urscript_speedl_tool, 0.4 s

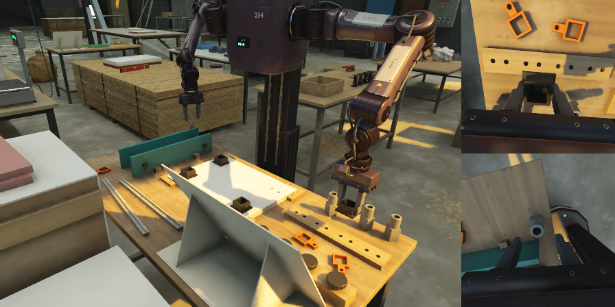R -184 497 1511, 0 100 0, 82 0 57, 56. L 340 509 764, 0 100 0, -67 0 74, 41. Base. Camera 625, 0 42 91, 100 -1 0

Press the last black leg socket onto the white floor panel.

speedl(in_tool([0.000, -0.001, 0.000, 0.00, 0.00, 0.00]), a=5) # right
rq_move(125) # right
speedl(in_tool([-0.043, 0.230, -0.045, 0.00, 0.00, 0.00]), a=5) # left
rq_move(252) # left
set_base([0.000, 0.000, 0.000])
